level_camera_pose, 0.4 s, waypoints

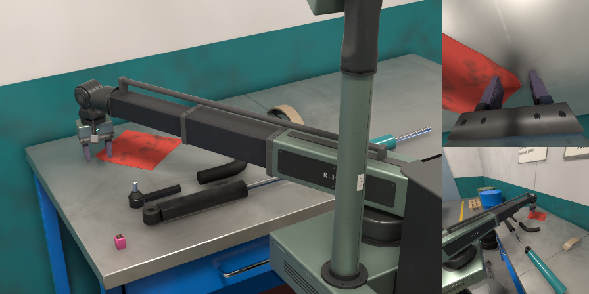R -378 894 1698, 0 100 1, -93 1 -36, 50. Base. Camera 1807, -1 46 89, 100 3 0
R406723675500600501407501464050 B500500500

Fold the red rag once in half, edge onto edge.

R405723675500600500407500464050
